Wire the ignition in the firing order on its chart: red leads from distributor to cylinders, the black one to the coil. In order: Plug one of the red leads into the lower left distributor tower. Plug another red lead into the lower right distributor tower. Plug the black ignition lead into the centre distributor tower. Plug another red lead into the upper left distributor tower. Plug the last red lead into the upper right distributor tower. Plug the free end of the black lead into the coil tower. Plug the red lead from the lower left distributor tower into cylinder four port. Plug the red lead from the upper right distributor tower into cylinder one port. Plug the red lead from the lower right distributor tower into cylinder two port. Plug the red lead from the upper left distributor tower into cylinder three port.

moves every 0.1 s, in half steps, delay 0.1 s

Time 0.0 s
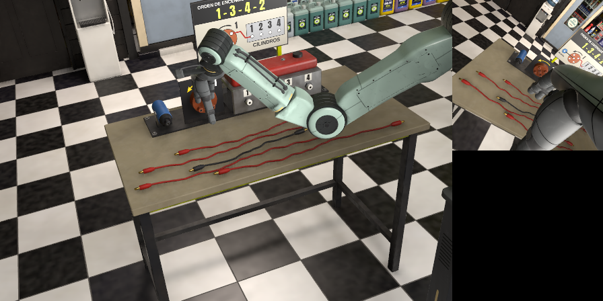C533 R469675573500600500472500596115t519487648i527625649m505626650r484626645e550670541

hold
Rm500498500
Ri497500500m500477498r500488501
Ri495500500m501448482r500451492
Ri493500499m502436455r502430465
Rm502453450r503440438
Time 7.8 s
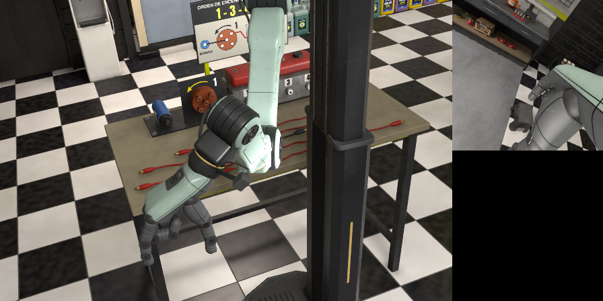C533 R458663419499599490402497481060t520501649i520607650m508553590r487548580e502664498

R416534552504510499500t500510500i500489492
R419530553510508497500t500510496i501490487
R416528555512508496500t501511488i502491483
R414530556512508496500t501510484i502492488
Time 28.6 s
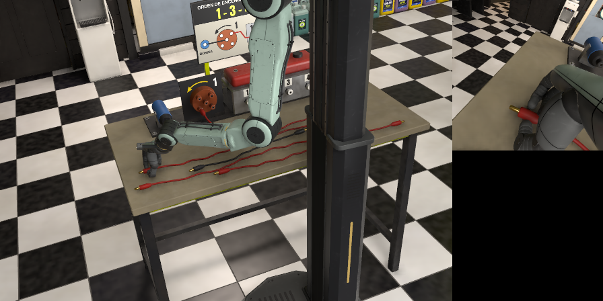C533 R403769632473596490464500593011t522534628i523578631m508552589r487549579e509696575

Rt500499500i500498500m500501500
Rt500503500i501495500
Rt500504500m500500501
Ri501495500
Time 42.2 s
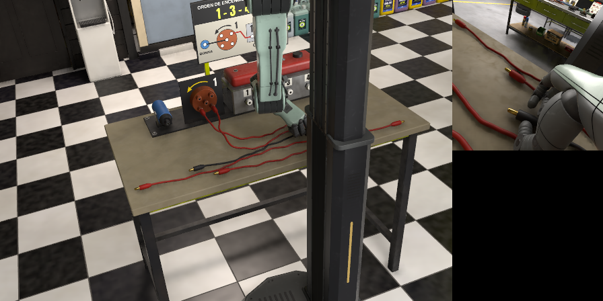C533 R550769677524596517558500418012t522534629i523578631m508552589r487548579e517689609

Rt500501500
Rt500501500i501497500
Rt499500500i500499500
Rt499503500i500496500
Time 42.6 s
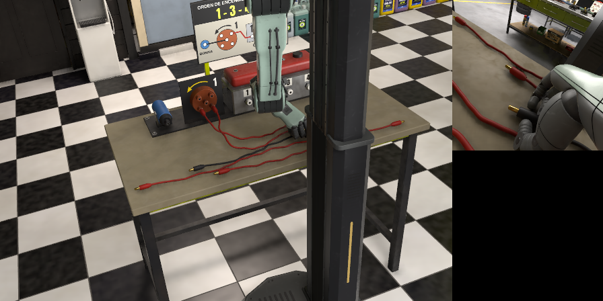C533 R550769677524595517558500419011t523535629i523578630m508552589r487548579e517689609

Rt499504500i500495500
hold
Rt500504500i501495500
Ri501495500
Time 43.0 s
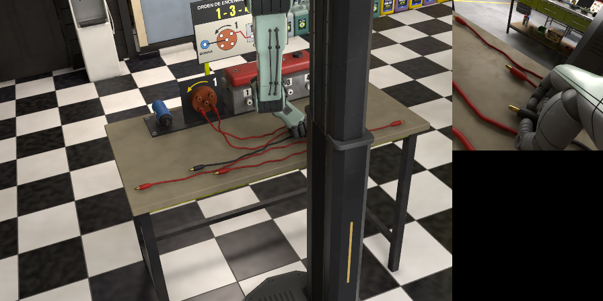C533 R550769677524595518558500419006t523537629i524573630m508552589r487548579e517689609

Rt500499500i500499500
Rt500502498i500497498m500500499r500500499
Rt500506497i501494497m500500496r500500496
Rt500508498i501493497
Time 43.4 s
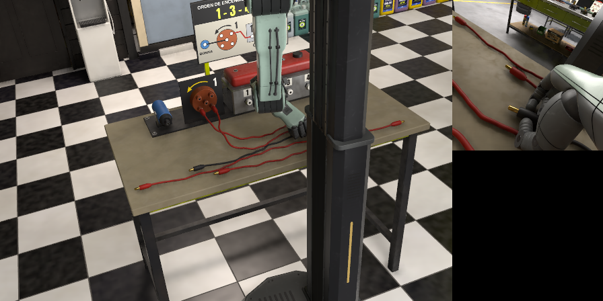C533 R550769677524595517558500419005t523537628i524570630m508552589r487549579e517689609

Rt500507498m500500496r500500496
R500498500t500508498i501493497m500500496r500500497
R502482499t501509497i502492496m500500496r500500497
R499460498i502491496m500500496r500501497
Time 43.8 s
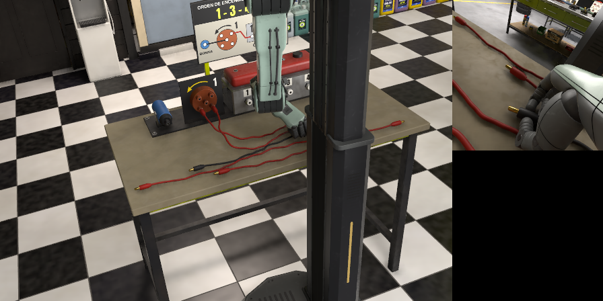C533 R550769677524595517558500419003t522539628i524569630m508552583r487549574e517689608

R487438500498494501500t501509496m500500496r500501497
R473428501500488503500m500500496r500501497
R450446505498478504500
R431470507498468504500m500501498r500501497
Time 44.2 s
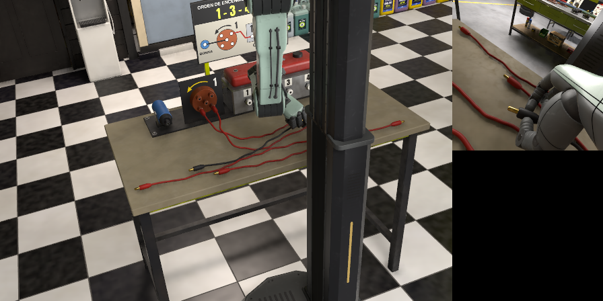C533 R546755677521596519563501423002t522539628i525569631m508552578r487550570e515691602

R422480509498466504500
R421482507498464507500
R424480508498464507500
R424480505498466507500
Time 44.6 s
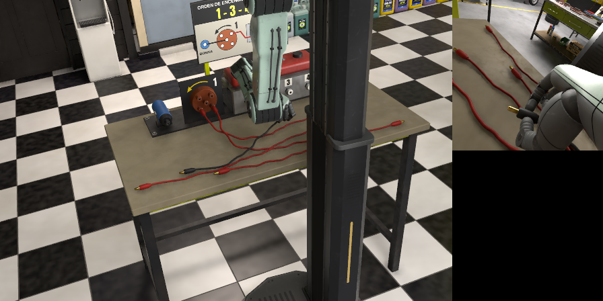C533 R530751679513597521580502440003t522539628i525569631m508553577r487551568e512692598

R424480505498466507500
R424482505498464507500
R423484506498464507500
R423484506498466507500
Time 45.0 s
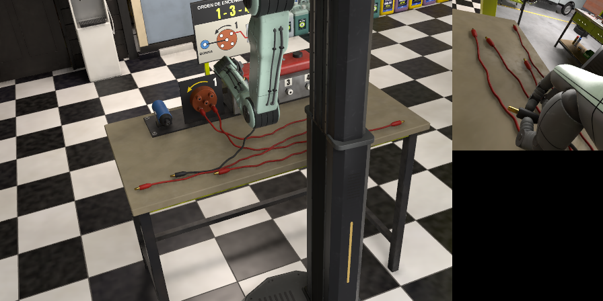C533 R511746680502598522594506466003t522539628i525569631m508553577r487551567e509693594

R424482505499466508500
R423482503499464508500
R424482505498464507500
R424480508498466507500
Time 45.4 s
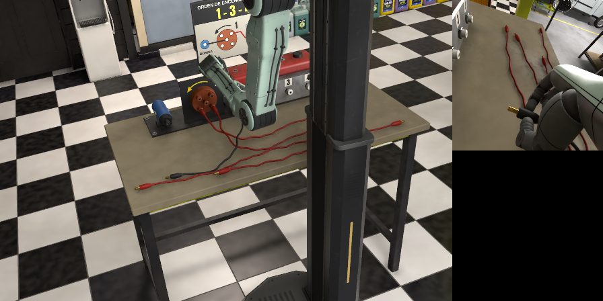C533 R493742681492598520599510493003t522539628i525569631m508553577r487551567e506693593

R424480510498466507500
R422482512498464507500
R423484516499466508500
R428490519501470507500
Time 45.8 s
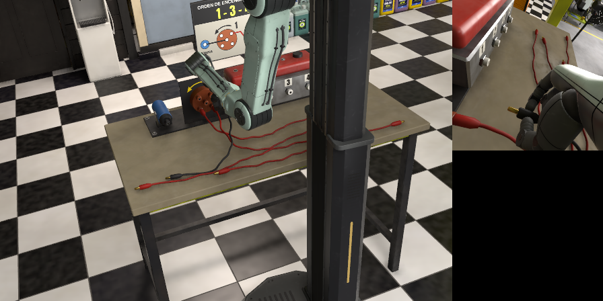C533 R475738684483597514597514519003t522539628i525569631m508553577r487551567e502692595

R445508531499478506500
R464524542500488503500
R480528542
R490522532
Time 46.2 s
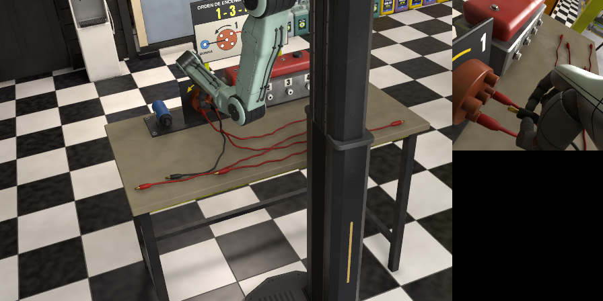C533 R465740690479597511593517532003t522539628i525569631m508553577r487551567e498690599

R497512515
hold
hold
R501498502
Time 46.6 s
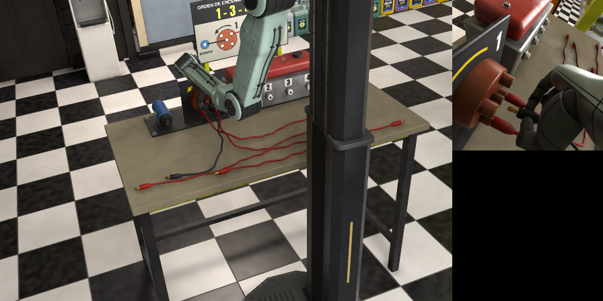C533 R463743694478597511593517532003t522539628i525569631m508553577r487551567e496689602

hold
R501500507
R501500514
R501500517
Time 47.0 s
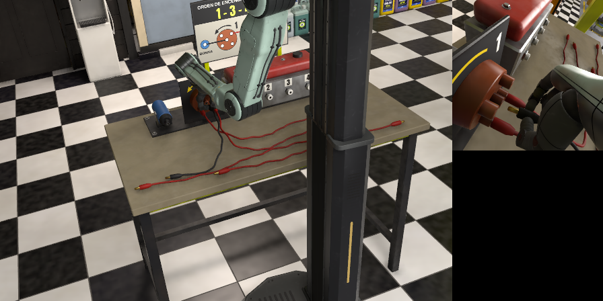C533 R463743695478597512593517532003t522539628i525569631m508553577r487551567e496688603

R498502517
R496502514
R496500514
R498500510
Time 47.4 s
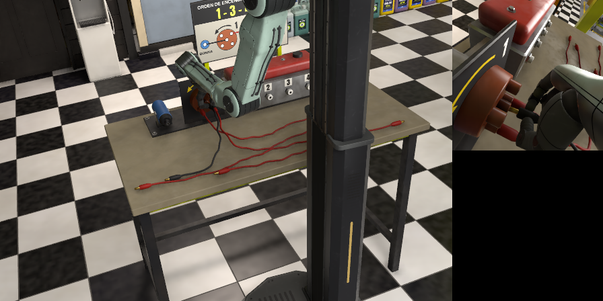C533 R463744699478597511593517532003t521539628i525569631m508553577r487551567e494687606

R498498507
hold
hold
R490500510500506500500t504510496i501489494m500501499r500501500
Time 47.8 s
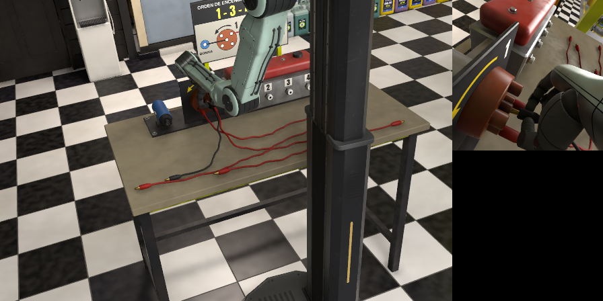C533 R463744699478597512593517532003t520539628i525569631m508553577r487551567e494687607

R484500515500512500500t504512495i502487493
R482500519500510500500t505513495
R482498522500506500500
R486498521500504500500
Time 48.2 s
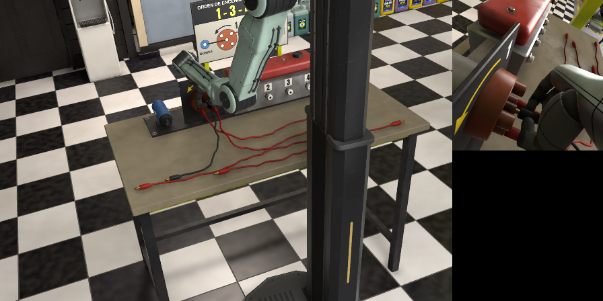C533 R461744701479597513595517526003t521540628i525569631m508554576r487551567e491684610

R486496524t503513495
R485500523
R485498523
R486498524
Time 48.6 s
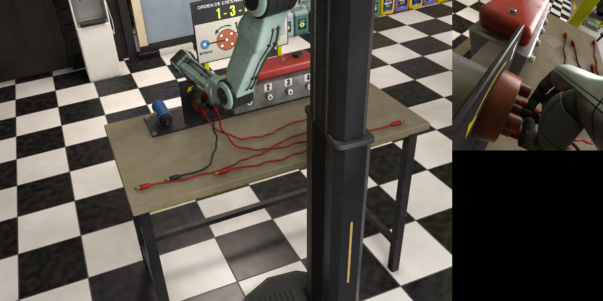C533 R460744702480597513596517524002t519541628i525570631m508554576r487551567e490683613

hold
R491500515
R497500505
R500502500
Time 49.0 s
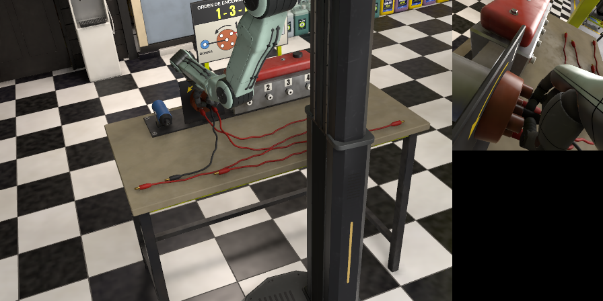C533 R460744703479597514595517524002t518541628i525570631m508554576r487551567e490683612

R502504496
R503504495
R505504493
hold
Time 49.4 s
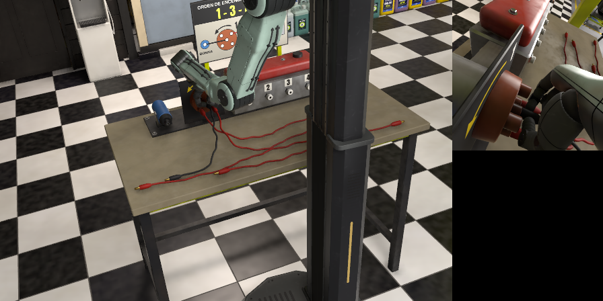C533 R460744702479597514595517525002t520540628i525569631m508554576r487551567e491684611

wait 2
Rt502510496i501490495
Rt501503499i501496499
Rt500499500i501500500
Ri500501500
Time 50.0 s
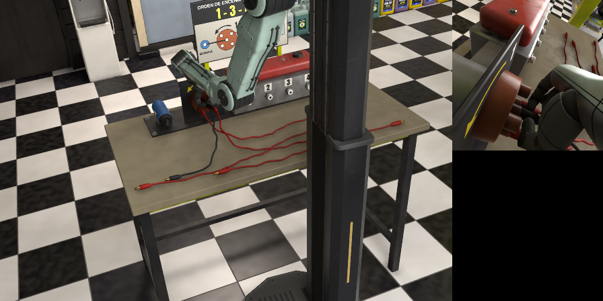C533 R460744702479597513595517525004t520539628i526569631m508554576r487551567e491684611

hold
Rt500500499i499501500
Rt500497500i500503500
Rt500493500i499509499m500499504r500499503
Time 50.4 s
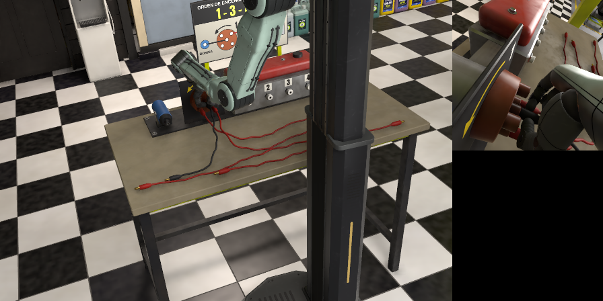C533 R460744702479597513595517525005t520538628i525571631m508554576r487551567e491684611

Rt501491502i498511499m500498508r500497507
Rt501493501i498507500m500498509r500497508
Rt501499500m500499508r500498507
Rt501503499m500500506r500500505
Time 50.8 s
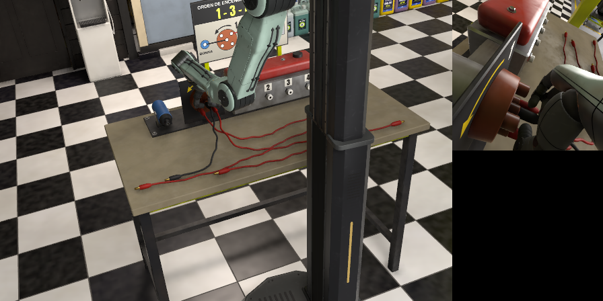C533 R461744701479597513595517525018t521529629i523581631m508552585r487548576e491684610

R500496500r500500504
R505480496
R508460488
R510446471500498500500m500500501
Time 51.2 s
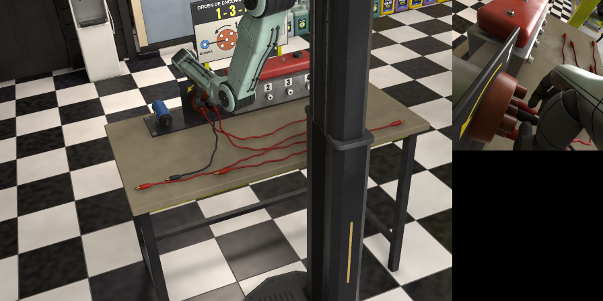C533 R461741701479597513595517525015t522532628i523581631m508552589r487548580e492684610

R509446451500492500500
R491470438503482500500
R472496433503470500500
R460510435504464499500
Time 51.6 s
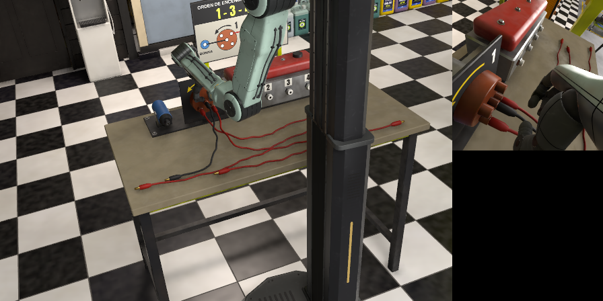C533 R460732688477597512591517538015t522532628i523581631m508552590r487548580e497690598

R456514436506464501500
R454514434504464502500
R457514431504464502500
R460514432504464502500
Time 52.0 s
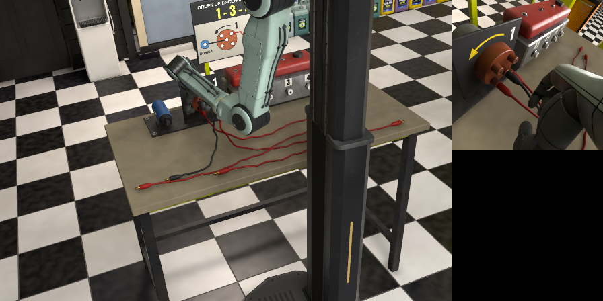C533 R450735673474596509577515562015t522532628i523581631m508552590r487548580e503694586

R459516433504464502500
R460516435504466502500
R462514433504466502500
R459510433504464502500
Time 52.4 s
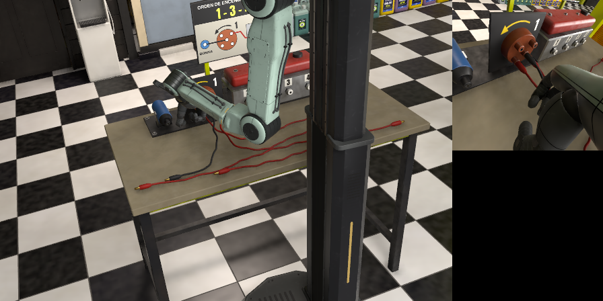C533 R441739658472596506557512581015t522532628i523581631m508552590r487548580e510696576

R456510433504464502500
R456512433504464502500
R457514434504464502500
R456512436504464502500
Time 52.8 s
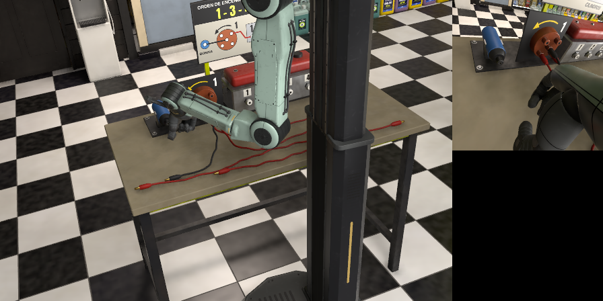C533 R431741643471596501533509594015t522532628i523581631m508552590r487548580e516696571

R457512434504464502500
R460512437504464502500
R461512436504464502500
R460512437504464502500
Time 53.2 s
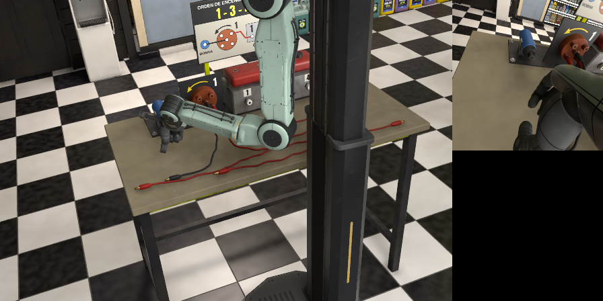C533 R422744628471596497506505600015t522532628i523581631m508552590r487548580e521696569

R457514437504464502500
R457514434503464503500
R460518435503466503500
R469538448503474500500
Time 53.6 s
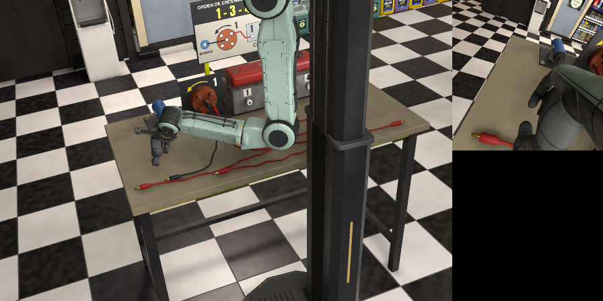C533 R413746615472596493481501598015t522532628i523581631m508552590r487548580e523696569

R475558466501482502500
R485556484500490503500
R496542498
R500522503
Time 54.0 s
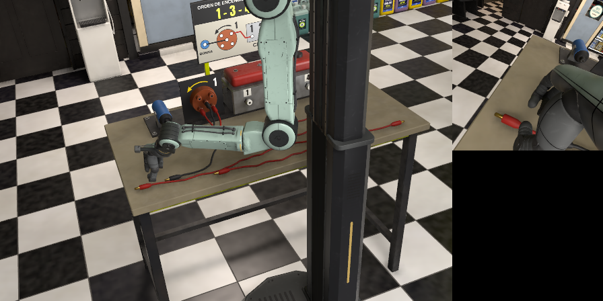C533 R409758608472596492470500595015t522532628i523581631m508552590r487548580e522696570

R501506502
hold
hold
R489510499
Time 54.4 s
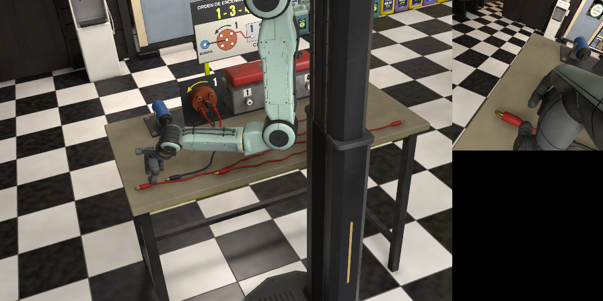C533 R409759608472596491470500595015t522532628i523581631m508552590r487548580e522696570

R478522495
R474532493
R474538493t500501501i500498500
R486536496t500502501
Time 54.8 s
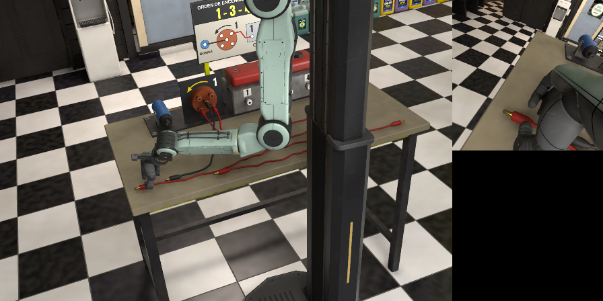C533 R404766607472596491470500595015t522532628i523581631m508552590r487548580e516696571

R496526498t500502500i500497499m500500499r500500499
R502514499t500501500i500498500m499500500r500501500
Rt500501500i500499500r500500501
Rt500501499i500498499m500500499r500500499
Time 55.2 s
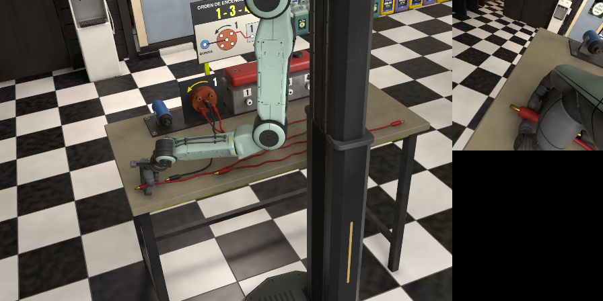C533 R403769607472596491470500595011t522534629i523578631m508552589r487549580e515696571

Rt501503498i501495498m500500496r500500496
Rt500505498i501494498r500500496
Rt501505498i501494498m500500496r500500496
Rt500498502i500501502m500500504r500500503
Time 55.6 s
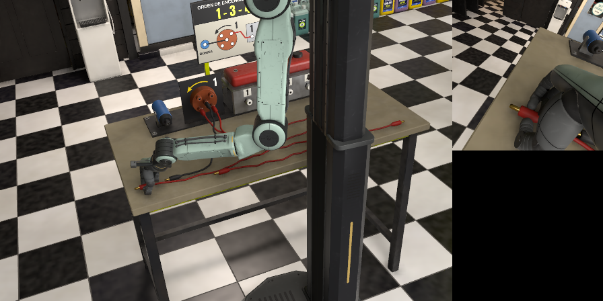C533 R403770607472596491470500595004t523539627i524573629m508552585r487548576e515696571

Rt500497502i500502502
Rt500500501i500499500m500501503r500500503
Rt500505498i501494498m500500497r500500497
Rt500506497i501493497
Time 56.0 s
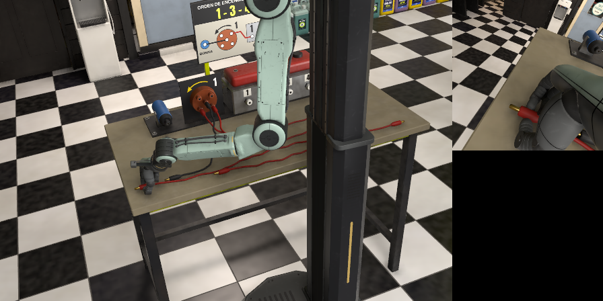C533 R403770607472596491470500595005t523538628i524572630m508552588r487548578e515696571

Rt500506498m500500496r500500496
Rm500500496r500500497
Rm500500496r500500497
Ri501495498m500500496r500501497
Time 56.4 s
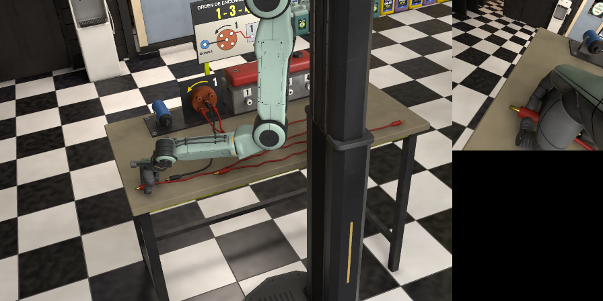C533 R403770607472596491470500595003t522539628i525571629m508552583r487549573e515696571

Rt501506498m500500496r500501497
Rm500500496r500501497
hold
Rm500501498r500501498
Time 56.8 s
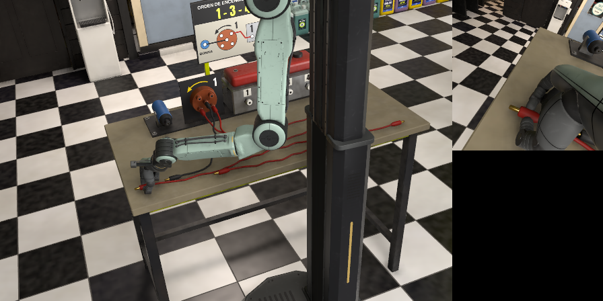C533 R403770607472596491470500595003t523539628i525571629m508552578r487550570e515696571

R500496500t501507498i501493498r500501498
R500480500t501508497i501492497m500502498r500501498
R501460502r500501499
R506438511499504498500t501509496i501492496
